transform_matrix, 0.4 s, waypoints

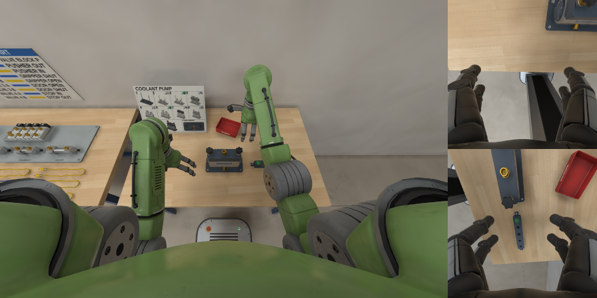R 511 -103 302, 0 0 -100, 100 -7 0, 88, tips 18 -52 147, 18 51 147, -18 51 147, -18 -52 147. L 334 199 262, 0 0 -100, 0 -100 0, 126, tips 18 74 147, 18 -74 147, -18 -74 147, -18 74 147. Base. Head 0 60. Camera 99 0 842, 50 0 -87, 0 -100 0
right matrix: 0.067 0.998 0.001 0.511 0.998 -0.067 -0.003 -0.103 -0.003 0.001 -1.000 0.302; gripper: 0.088; thumb: 0.018 -0.052 0.147; index: 0.018 0.051 0.147; middle: -0.018 0.051 0.147; ring: -0.018 -0.052 0.147
left matrix: 1.000 -0.001 -0.002 0.334 -0.001 -1.000 0.000 0.199 -0.002 0.000 -1.000 0.262; gripper: 0.126; thumb: 0.018 0.074 0.147; index: 0.018 -0.074 0.147; middle: -0.018 -0.074 0.147; ring: -0.018 0.074 0.147
base: 0.000 0.000 0.000
head: -0.001 1.046

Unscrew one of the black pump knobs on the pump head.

right matrix: 0.362 0.932 -0.001 0.496 0.932 -0.362 -0.004 -0.095 -0.004 0.000 -1.000 0.282; gripper: 0.078; thumb: 0.018 -0.046 0.147; index: 0.018 0.045 0.147; middle: -0.018 0.045 0.147; ring: -0.018 -0.045 0.147
left matrix: 1.000 -0.001 0.000 0.334 -0.001 -1.000 0.000 0.199 0.000 0.000 -1.000 0.262
head: 0.000 1.044
